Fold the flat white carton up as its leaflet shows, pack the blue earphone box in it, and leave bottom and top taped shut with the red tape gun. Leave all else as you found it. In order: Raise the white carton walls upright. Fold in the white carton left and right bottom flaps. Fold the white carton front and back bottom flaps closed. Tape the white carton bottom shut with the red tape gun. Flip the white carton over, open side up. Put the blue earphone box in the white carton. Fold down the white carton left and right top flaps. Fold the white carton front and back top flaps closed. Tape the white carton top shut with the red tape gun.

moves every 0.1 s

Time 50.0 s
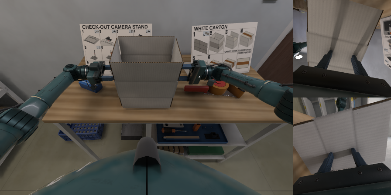C549 R528586365400500499500400493056e597563296 L467588364600500501499495600060e406579290 E500548

R496509501494500500500 L505509501494500499500
R496508500496500500500 L505508500
R495506500 L505506499499500500500
R495505500 L505505499
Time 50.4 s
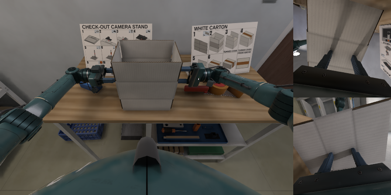C549 R529590366400500499500400499056e595564296 L468592364600499501499501600060e408579291 E500548

R495504499 L505504500
R495503499 L505503500
R495503499 L505502500
hold
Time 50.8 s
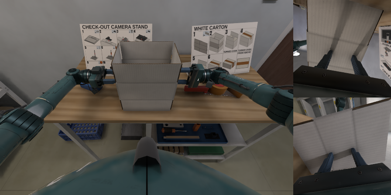C549 R529591366400500499500400499056e594565297 L468593364600499501499500600060e409580291 E500548

hold
hold
R501502499500499500460 L500501500500501500460
R506501499500499500460 L495501500500501500460
R510499501500500500460 L490499500500500500460
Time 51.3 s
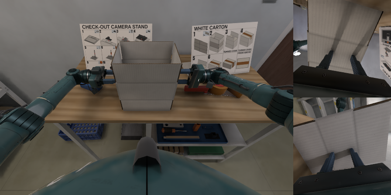C549 R530592365400500498500400499043e594565296 L467593364600499500500501600050e409579291 E500548

R512498500500500500460 L488497499500499500460
R510498500500500500466 L490497500500500500460
R508497500 L492498501501500501500
R506496500500500499500 L494497501506501502500
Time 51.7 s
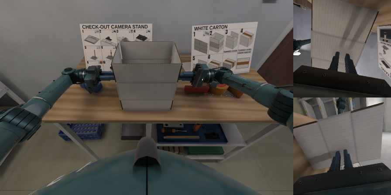C549 R533591365400500499500400499012e595565296 L463592364600499501499500600019e407578291 E500548

R504496500500500497500 L494496500512501503500
R504496500500500496500 L496495499514501504500
R504495499500500496500 L496494498514502504500
R504493499500500496500 L496493498515502503500
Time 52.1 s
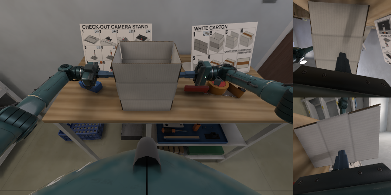C549 R536589365400505499495400500000e598562295 L460590364600505499502481598000e405577291 E500548

R503491499500500496500 L496491499515502503500
R503490499500500496500 L496491499514502504500
R503490498500500496500 L497490498514501504500
R503489498500500496500 L498490498514501504500e489494496
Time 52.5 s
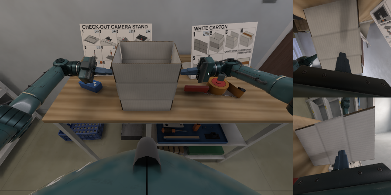C549 R537585365401512499488401499000e602557294 L459586363599511498506459591000e402575290 E500548

R502488498500500496500 L498489498515502503500
R502489499501500496500 L498488499515502503500
R501490499500500496500 L499489499514501504500
R502490498500500496500 L499489500514501504500
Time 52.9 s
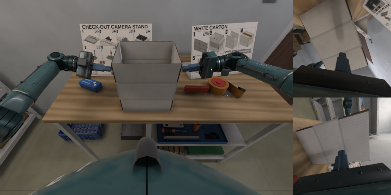C549 R538580364402518499482402499000e605553292 L458582363599517499511440580000e399573289 E500548

R502491498500500496500 L499491499514502503500
R501491498500500496500e505487498 L500491498514503504500
R500491498500500496500 L500492498514504505500
R499492498500500495500 L500491498513505505500
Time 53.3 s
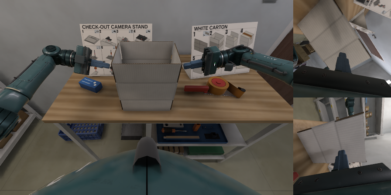C549 R538576363403524499476403499000e608548291 L458578362597523499518425564000e397571289 E500548

R499493498500500495500 L501491498513505505500
R499491498500500495500 L501492498513505505500
R499491499500500495500 L501492498513505504500
R499491498500500495500 L502492498514505504500
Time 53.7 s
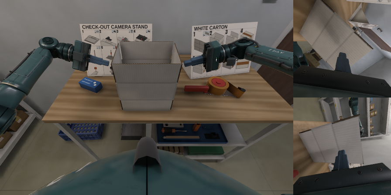C549 R537572362405531499469405499000e609543291 L458574362595531497528416546000e397569290 E500548

R499492498500500494500 L503492498514505505500
R498492498500500495500 L503492498513505505500
R497492498500500495500 L503492498513506505500
R496491498500500495500 L503492498514506505500
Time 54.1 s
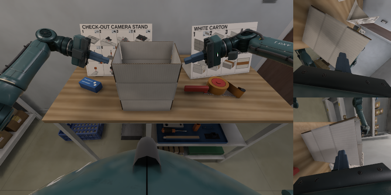C549 R536569361408539499461408499000e610539290 L459571361592539497538411525000e396566291 E500548

R496491498500500495500 L504492497514505505500
R496491498500500495500 L504491498514504505500e495493500
R497492498500500495500 L504492499512504504500
R498496498 L502495499507503502500
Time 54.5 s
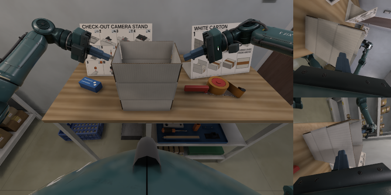C549 R535565361411546499454411499000e610534290 L461567360589546499546411503000e395563291 E500548

R499499500500500499500
hold
R500500500 L500500500500500500500
L501500500
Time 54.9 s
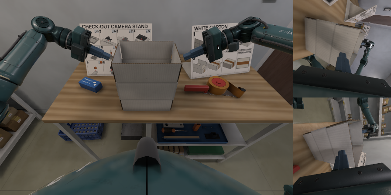C549 R534564360412547499453412499000e610534290 L461566360589546499546411501000e395563291 E500548

R495499500500500499500 L506500500500500501500
R489499500500500498500 L510500500500500502500
R487500500500499498500 L512500500500500503500
R489500500500500498500 L513500500500500503500
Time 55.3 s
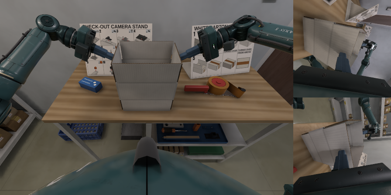C549 R530564360413549499451413499000e608533291 L465566360587549499549413501000e396563292 E500548

R489500501500501497500 L512500500500501503500
R489501500501501496500 L510501500499501504500
R489502500501501495500 L510502500499501504500
R490502500501501495500e496490502 L510502501499501504500
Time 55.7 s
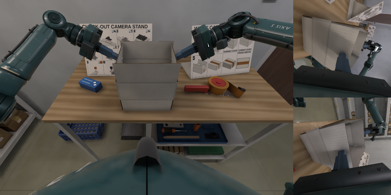C549 R526565361416554501446416499000e607530292 L469566360584553498553415501000e399561295 E500548

R490502500501501496500 L511502501499501505500
R490503499501501496500 L511502501499502505500
R489503499501501496500 L511502500499502504500
R489503499501501495500 L511502500499502504500
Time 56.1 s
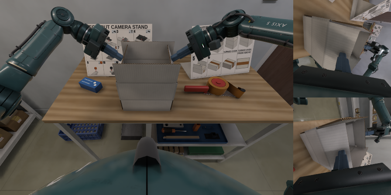C549 R522566361420560504440420499000e605528293 L473568360580560494560420501000e402559298 E500548

R489502499501501494500 L510502500499501505500
R490502499501501494500 L510502499499501506500
R490503500502501494500 L510504499499501506500
R490505499501501494500 L510505499499502506500
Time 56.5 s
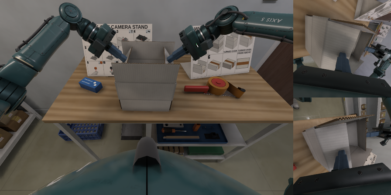C549 R518568360427568506432427499000e602524294 L477569360573567492568426501000e406557300 E500548

R490505500501501494500 L509506499499502506500
R491506500501501493500 L508506500499501507500
R492507500501501493500 L507507500499501507500
R493508500502501494500 L506508500499501506500
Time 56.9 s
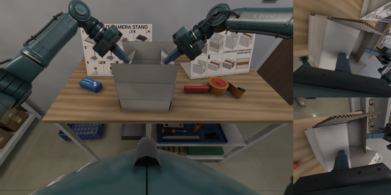C549 R515571361435575509425434499000e599520296 L479572360566575490575434501000e410554303 E500548

R494509500502501494500 L506509500498501506500
R494509499501501493500 L505510500497502507500
R495510499501502493500 L505511500498502507500
R495510499502501493500 L504511501498501507500
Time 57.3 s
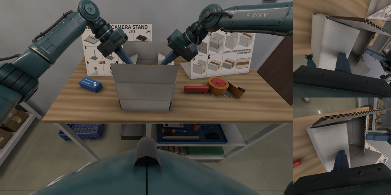C549 R514574361443581513418442499000e595516297 L481575360557581486581442501000e414552306 E500548

R496511499501501493500 L503511501498501507500
R496511499501501493500 L502511501498501506500
R498511500501501493500 L501511501498501506500
R499510500501501494500e490491501 L500511501498501507500
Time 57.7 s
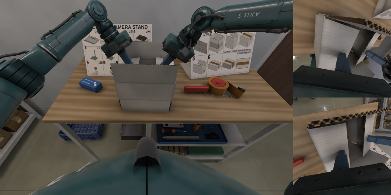C549 R512577361452586516413451499000e591512298 L482578361549585483587450501000e418550307 E500548

R500508500501501496500 L499508501498501505500
hold
hold
hold
R502507500499500499500 L498507501500500501500
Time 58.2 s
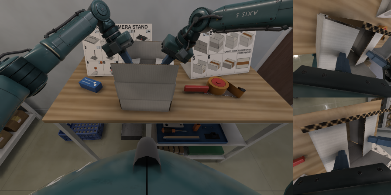C549 R512577361453587517412453499000e589510298 L482578361547586482588452501000e420549308 E500548

R502510500499500497500 L498510500500500503500
R503511501499500496500 L498511500
R503510502500500497500 L497510501499500503500
R503507501500500498500
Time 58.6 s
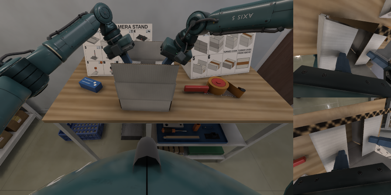C549 R512581361456588517410456499000e588510299 L482581361544588481590455500000e421550308 E500548

R503505501
L498503500500499501500
hold
hold
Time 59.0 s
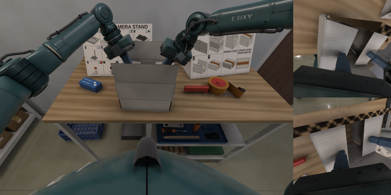C549 R512581361457589517410456499000e588510299 L482581360544588482590456501000e421550308 E500548

R503505501500500498500 L497506500499500502500
R503507501500500497500 L497509500499500503500
R503509501500500496500 L496511500499500504500
R504509501500500496500 L496510501500500504500
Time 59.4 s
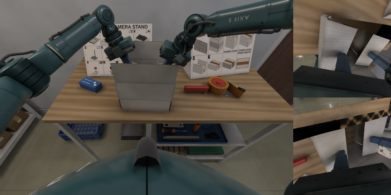C549 R513583361460590517409460498000e586510299 L482584360540590482591459500000e421550308 E500548

R504508500500500497500 L496508500
R503507500499500497500 L497507500499500502500
R503505500 L497505500499500502500
hold
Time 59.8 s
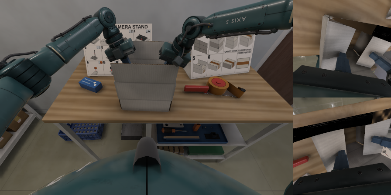C549 R513585360462591516408462498000e585510300 L481585360538591482592461500000e422550308 E500548

hold
hold
R503504501500501499500 L497505501500499501500
R504506501500501498500 L496507501500499502500
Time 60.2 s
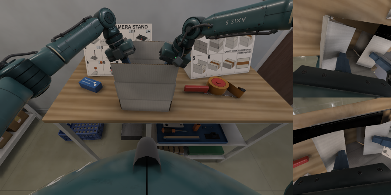C549 R513585361463591517407462499000e585510300 L481586360538591482592462500000e422551308 E500548

R504507501500500498500 L495507501
R504506501500500498500 L495506500499500502500
R505506500500500497500 L495506500499500503500
R505505500 L495505500500500503500
